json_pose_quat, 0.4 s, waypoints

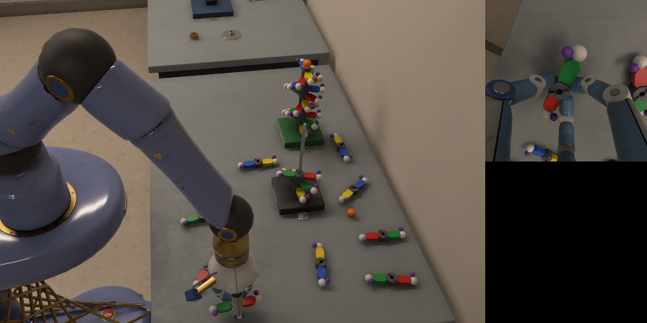R 435 -210 818, 0 0 -100, -4 100 0, 19, tips 0 -23 146, 10 6 146, -14 9 145. Base. Camera 380 -711 1675, 11 72 -69, 99 -15 0
{"arm": {"position": [0.435, -0.210, 0.818], "rotation": [0.002, -0.021, 1.000, 0.001], "gripper": 0.019, "thumb": [0.000, -0.023, 0.146], "index": [0.010, 0.006, 0.146], "middle": [-0.014, 0.009, 0.145]}, "base": [0.000, 0.000, 0.000]}

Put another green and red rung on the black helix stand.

{"arm": {"position": [0.461, -0.171, 0.913], "rotation": [0.003, -0.045, 0.999, -0.001], "gripper": 0.004, "thumb": [0.000, -0.017, 0.144], "index": [0.008, 0.002, 0.144], "middle": [-0.014, 0.005, 0.144]}}
